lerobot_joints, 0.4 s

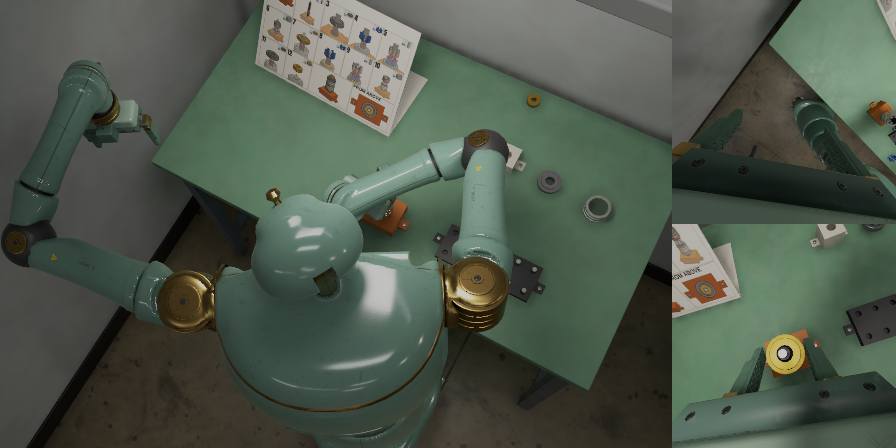R joints 78 13 -109 116 96 -130 12, 362 -77 991, 42 -31 -85, -60 -80 0, 53. L joints 106 74 -82 103 153 -141 86, 394 420 1250, 0 0 -100, 0 -100 0, 110. Torso joints 448. Base. Camera -265 -117 2548, 34 8 -94, 0 -100 -9
{"right_j1.pos": 78.2, "right_j2.pos": 13.1, "right_j3.pos": -108.7, "right_j4.pos": 116.4, "right_j5.pos": 95.9, "right_j6.pos": -130.5, "right_j7.pos": 12.0, "right_grip.pos": 48, "left_j1.pos": 106.4, "left_j2.pos": 74.1, "left_j3.pos": -82.3, "left_j4.pos": 103.4, "left_j5.pos": 153.3, "left_j6.pos": -140.7, "left_j7.pos": 85.5, "left_grip.pos": 100, "t1.pos": 448.5, "forward.pos": 0.0, "left.pos": 0.0, "turn_left.pos": 0.0}

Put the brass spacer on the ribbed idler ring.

{"right_j1.pos": 73.4, "right_j2.pos": 13.4, "right_j3.pos": -109.7, "right_j4.pos": 112.9, "right_j5.pos": 88.7, "right_j6.pos": -127.7, "right_j7.pos": 8.7, "right_grip.pos": 39, "left_j1.pos": 106.3, "left_j2.pos": 74.0, "left_j3.pos": -82.3, "left_j4.pos": 103.3, "left_j5.pos": 153.2, "left_j6.pos": -140.6, "left_j7.pos": 85.5, "left_grip.pos": 100, "t1.pos": 448.9, "forward.pos": 0.1, "left.pos": 0.1, "turn_left.pos": 0.0}
